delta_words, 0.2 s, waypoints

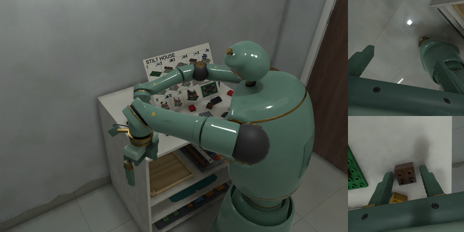R -127 907 1065, 0 100 0, -85 0 -53, 50. L -83 671 601, 0 100 0, 50 0 86, 110. Base. Camera 926, 1 61 79, 100 -2 0

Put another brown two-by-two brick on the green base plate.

R down 1 tipaway 0 L right 0 B500500500
